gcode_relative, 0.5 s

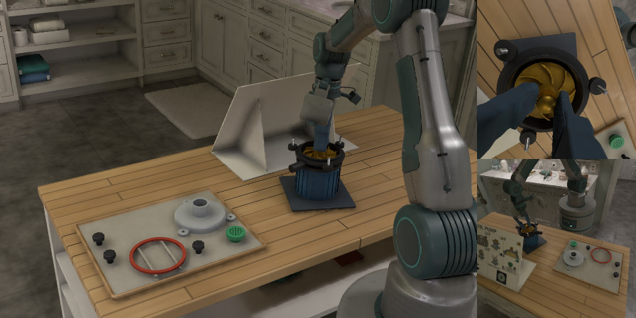R 559 -99 151, -11 9 -99, -76 64 14, 24. Camera -511 624 805, 80 -37 -48, -41 -91 2

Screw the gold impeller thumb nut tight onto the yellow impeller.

G91 G1 X13.4 Y3.5 Z-0.2 A0.0 B0.3 C-62.7 S12.2
